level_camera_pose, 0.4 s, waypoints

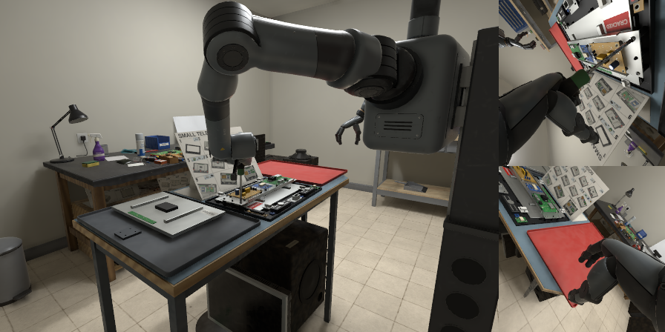R 505 186 1373, 0 100 0, -98 0 22, 63, tips 16 7 123, 27 86 125, 6 86 125, -16 86 121. L -78 191 954, -69 20 69, -72 -25 -65, 29, tips 17 6 124, 24 -40 68, 6 -39 65, -13 -39 60. Base. Camera 370, 0 22 98, 100 1 0
R626546593500600500402500522063t500500500i500500500m500500500r500500500 L481548489431520569428475435029t500500500i500500500m500500500r500500500 B500500500

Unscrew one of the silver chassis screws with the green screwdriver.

R626546593500600500402500522062t500501500i500499500m500501500 L477547485413519546451476416031i500499498m500496499r500504499
